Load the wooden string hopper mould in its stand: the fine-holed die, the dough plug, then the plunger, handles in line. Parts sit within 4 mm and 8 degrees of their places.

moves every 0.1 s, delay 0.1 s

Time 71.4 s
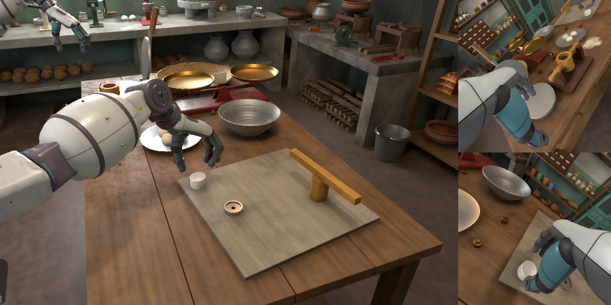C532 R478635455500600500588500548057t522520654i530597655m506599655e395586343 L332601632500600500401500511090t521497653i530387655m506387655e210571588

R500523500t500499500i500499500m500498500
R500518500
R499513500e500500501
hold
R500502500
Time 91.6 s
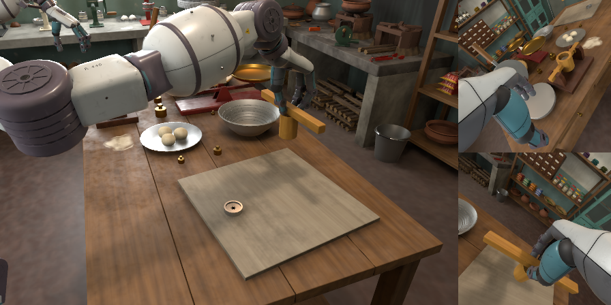C532 R538593459502600500589499546017t522540653i530577654m506578654e429557373 L332601632500600500401500511090t521497653i530387655m506387655e210571587

R456503533500501502500e496502494
R455503531e498502497
R454500532e499502499
R454499533500500501500e501497501
R455499535
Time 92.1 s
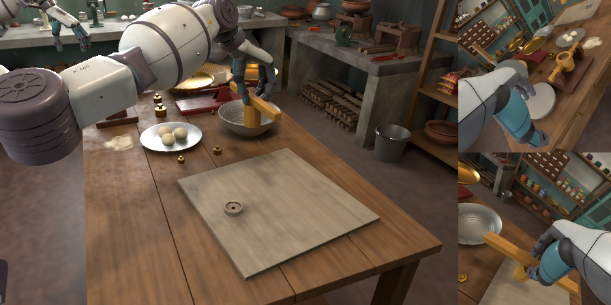C532 R515593476501600500590499544017t522540653i530577654m506578654e427559371 L332600632500600500401500511090t521497653i530387655m506387655e210571587

R456500536500500501500
R458501536
R459502534500501501500
R459500532
R460498531
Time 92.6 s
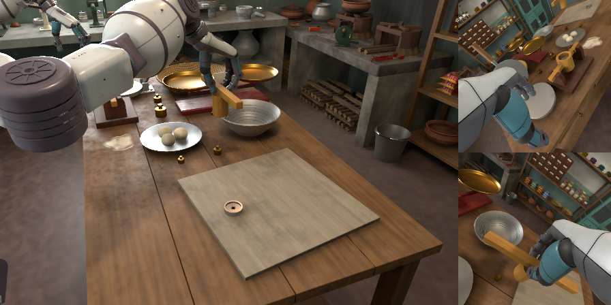C532 R492593495501600500590499543017t522540653i530577654m506578654e430554375 L332601632500600500401500511090t521497653i530387655m506387655e210571587

R459498532
R458498533500501501500t501517495
R457498533
R457497534
R458497535500500500500
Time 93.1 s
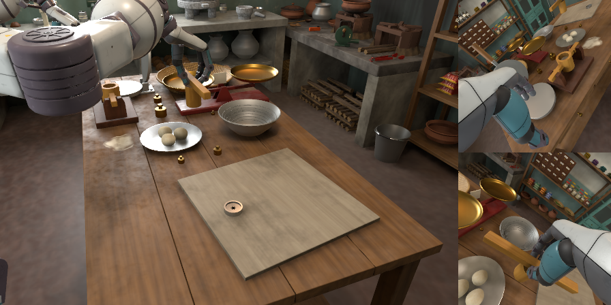C532 R470593511500600500591500542017t522540653i530577654m506578654e435543385 L332601632500600500401500511090t521497653i530387655m506387655e210571587

R459498534e511470535
R459499533500501500500
R457500533500501501500
R456498534
R455497534
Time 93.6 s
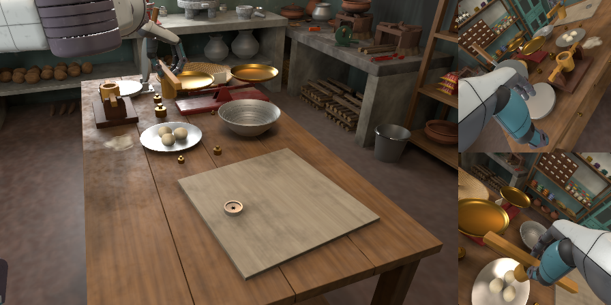C532 R448592529501600500591500541017t522540653i530577654m506578654e440527404 L332601632500600500401500511090t521497653i530387655m506387655e210571587

R454497534500501500500
R456496533e499474549
R459497532
R460498531
R459498531500501501500
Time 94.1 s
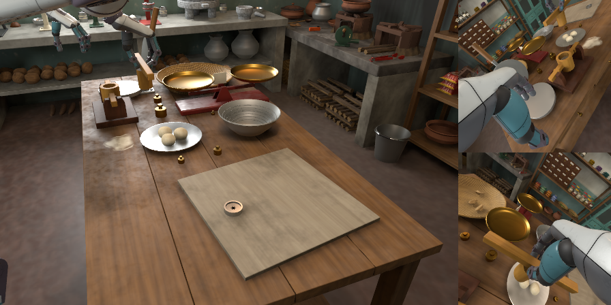C532 R425591547501600500592500540017t522540653i530577654m506578654e440512430 L332601632500600500401500511090t521497653i530387655m506387655e210571587

R459498533
R460498535e486484553
R459498535e485488551
R460500532501501500500e483491550
R459501530e481491548
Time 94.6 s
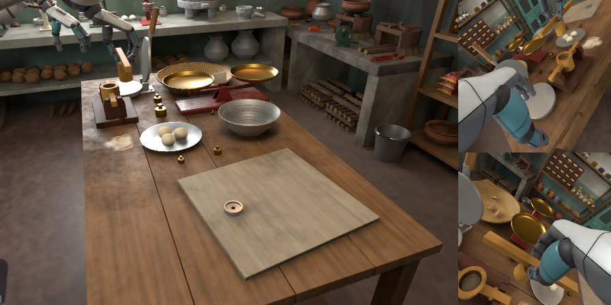C532 R404590564500600499592500539017t522540653i530577654m506578654e434502458 L332601632500600500401500511090t521497653i530387655m506387655e210571587

R459501529e479493547
R463506527e482502543
R470510524e488514536
R482516516e495519524
R493520507e499516513
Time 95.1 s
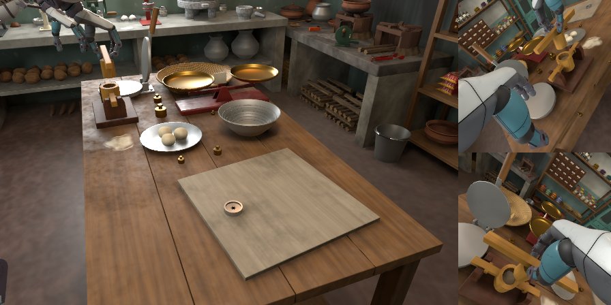C532 R384593579500600500593500538017t522540653i530577654m506578654e424502481 L331601632500600500401500511090t521497653i530387655m506387655e210571587

R498517502e500511507
R499512500
R499506500
hold
hold
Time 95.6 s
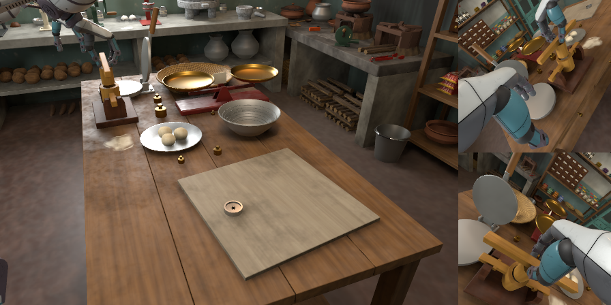C532 R382601581500600500593500538017t522540653i530577654m506578654e424507486 L332601632500600500401500511090t521497653i530387655m506387655e210571587

hold
hold
hold
R501500500
R502501500
R502503500
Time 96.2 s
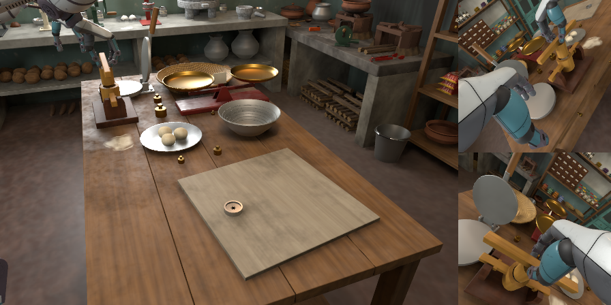C532 R382601581500600500593500538017t522540653i530577654m506578654e424507486 L332601632500600500401500511090t521497653i530387655m506387655e209571587

R502503500
R501503500
R500503500m501494497
hold
hold
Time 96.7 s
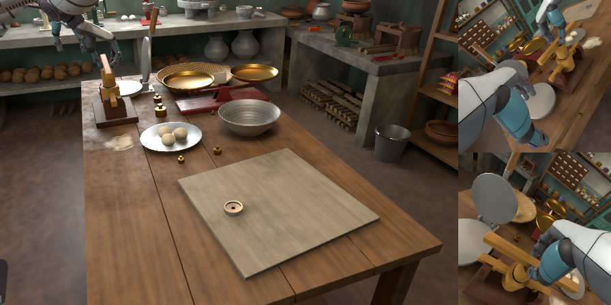C532 R383603581500600500593500538017t522540653i530577654m506577654e424508486 L332601632500600500401500511090t521497653i530387655m506387655e209571587

hold
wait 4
R499499501
hold
hold
hold
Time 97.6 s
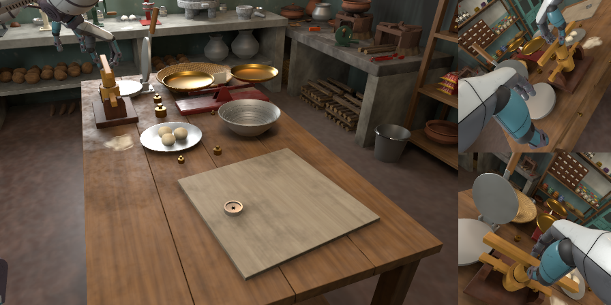C532 R383603582500600500593500538017t522540653i530577654m506578654e424508486 L332601632500600500401500511090t521497653i530387655m506387655e209571587

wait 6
R499500500
hold
R500501501
hold
R500501501
hold
R499501500
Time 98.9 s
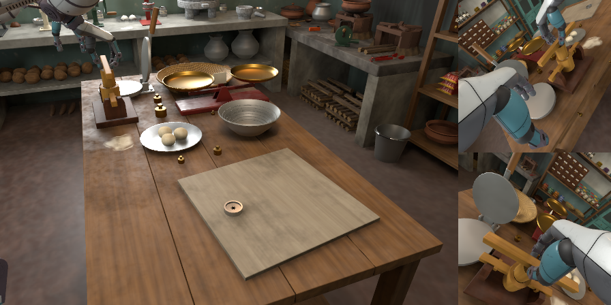C532 R382603582500600500593500538017t522540653i530577654m506578654e424508486 L332601632500600500401500511090t521497653i530387655m506387655e209571587

R499501500
hold
R500500500
R500500500
R500501500
R500501500
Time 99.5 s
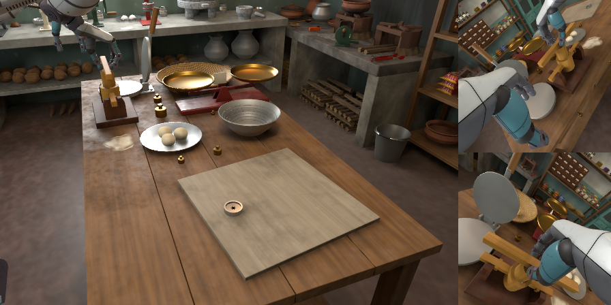C532 R382604582500600500593500538017t522540653i530577654m506578654e424508487 L332601632500600500401500511090t521497653i530387655m506387655e209571587

R500501500
R500502500
R500503500
R500502500
R500502500
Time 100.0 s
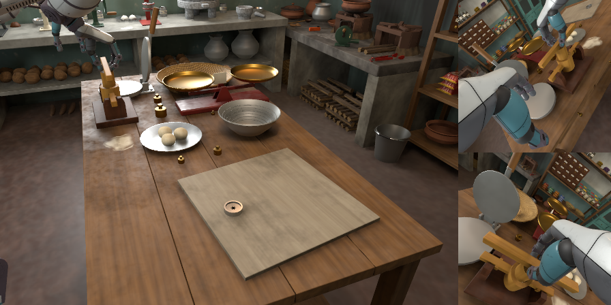C532 R382605582500600500593500538017t522540653i530577654m506578654e424509487 L332601632500600500401500511090t521497653i530387655m506387655e209571587

hold
R500502500
R500502500
R501503500
R501502500
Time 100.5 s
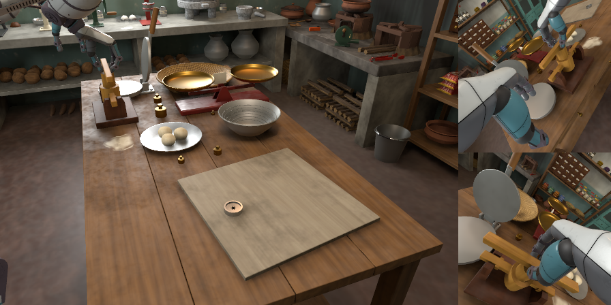C532 R382607582500600500593500538017t522540653i530577654m506577654e424510488 L332601632500600500401500511090t521497653i530387655m506387655e209571587

R500502500
R500502499
R500502499
R500502500
R499502500
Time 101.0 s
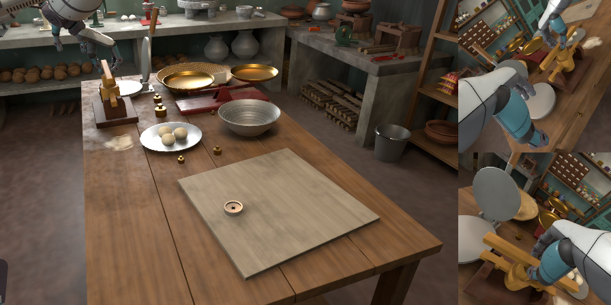C532 R383608582500600500593500538017t522540653i530577654m506578654e424510488 L332601632500600500401500511090t521497653i530387655m506387655e209571587

R499502500
hold
R500502500
R500500500
hold
